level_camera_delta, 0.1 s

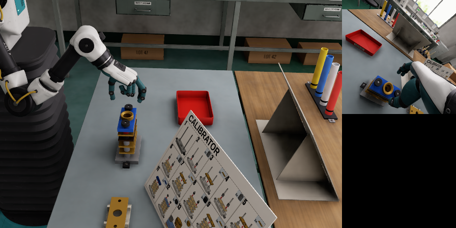R -127 653 997, 0 100 0, 100 0 -3, 72, tips 15 3 124, 24 89 126, 6 91 125, -10 40 67, -22 39 60. Base. Camera 1683, 2 58 81, 100 -3 0

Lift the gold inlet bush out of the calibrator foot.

R501526499500500500495t500504500i500499500m500499500r500500500l500500500 B500500500
